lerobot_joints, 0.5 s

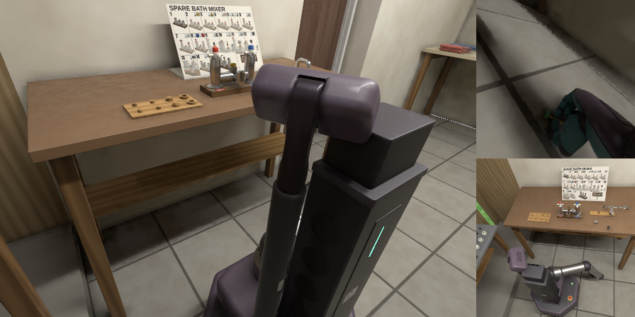R joints 67 93 -7 60 56 56 -135, 303 -385 -8, -7 16 -99, 90 44 0, 0, tips 18 37 105, 19 53 107, 6 44 70, -10 40 62, -21 39 56. Torso joints 112. Base. Camera -275 412 1151, 68 -50 -53, -56 -83 5
{"j1.pos": 67.2, "j2.pos": 93.3, "j3.pos": -6.8, "j4.pos": 60.3, "j5.pos": 55.7, "j6.pos": 55.8, "j7.pos": -135.0, "grip.pos": 0, "thumb_x.pos": 17.6, "thumb_y.pos": 36.6, "thumb_z.pos": 105.1, "index_x.pos": 19.1, "index_y.pos": 53.2, "index_z.pos": 106.8, "middle_x.pos": 6.4, "middle_y.pos": 43.6, "middle_z.pos": 70.1, "ring_x.pos": -9.8, "ring_y.pos": 39.9, "ring_z.pos": 61.5, "little_x.pos": -21.2, "little_y.pos": 39.3, "little_z.pos": 55.7, "t1.pos": 112.3, "forward.pos": 0.0, "left.pos": 0.0, "turn_left.pos": 0.0}

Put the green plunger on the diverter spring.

{"j1.pos": 67.2, "j2.pos": 91.4, "j3.pos": -6.7, "j4.pos": 62.2, "j5.pos": 55.6, "j6.pos": 55.8, "j7.pos": -135.1, "grip.pos": 0, "thumb_x.pos": 17.6, "thumb_y.pos": 39.3, "thumb_z.pos": 104.8, "index_x.pos": 19.1, "index_y.pos": 50.7, "index_z.pos": 105.8, "middle_x.pos": 6.5, "middle_y.pos": 43.6, "middle_z.pos": 65.7, "ring_x.pos": -9.7, "ring_y.pos": 41.4, "ring_z.pos": 58.1, "little_x.pos": -21.0, "little_y.pos": 40.9, "little_z.pos": 52.6, "t1.pos": 112.3, "forward.pos": 0.0, "left.pos": 0.0, "turn_left.pos": 0.0}
